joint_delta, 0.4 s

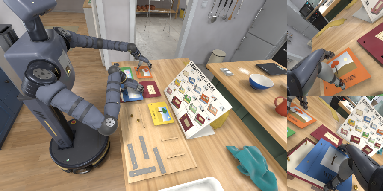R joints 57 30 -68 121 30 -97 75, 488 -56 67, 1 5 -100, 100 0 1, 96, tips 16 -26 115, 21 116 118, 4 117 119, -12 115 117, -28 110 98. L joints 56 41 -56 93 40 -73 44, 636 224 49, 1 0 -100, -100 -1 -1, 96, tips 15 12 123, 21 -106 124, 4 -106 125, -13 -107 122, -28 -104 102. Torso joints 630. Base. Camera 369 -740 725, 21 68 -71, 97 -22 7

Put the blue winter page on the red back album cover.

R494446472485471479529500t498502501i500494503m500498501r501495502l500500500 B500500500
